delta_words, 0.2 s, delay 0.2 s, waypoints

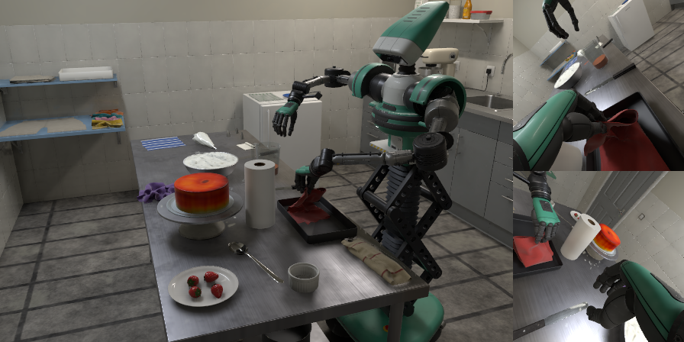R 123 500 1860, -10 99 -14, -59 -17 -79, 32, tips 15 23 124, 21 70 126, 4 71 125, -12 71 122, -28 73 109. L 190 650 1583, -8 97 21, 38 23 -90, 0, tips 16 -43 126, 22 -55 126, 4 -50 127, -13 -47 122, -27 -49 110. Base. Camera 1594, 0 34 94, 100 1 0

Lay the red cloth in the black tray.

R right 0 close 1t500500500i500500500m500500500r500500500l500500500 L right 6 down 11 near 14 tipaway 0 open 1t501474490i498515494m501509496l500500500 B500500500
